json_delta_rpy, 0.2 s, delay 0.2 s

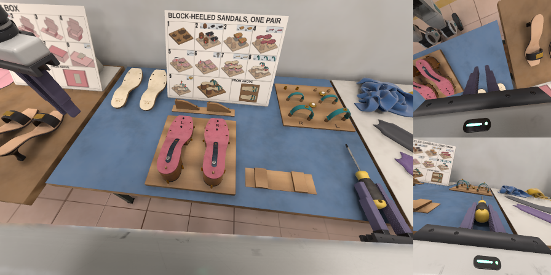R 303 -438 22, 100 -7 -7, -7 -100 0, 32. L 410 360 180, 0 0 -100, 26 97 0, 19. Head 3 55. Camera 142 3 464, 57 3 -82, 5 -100 0

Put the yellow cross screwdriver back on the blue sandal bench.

{"right": {"position": {"x": 0.1, "y": 0.1, "z": -1.1}, "grip": 0.00}}
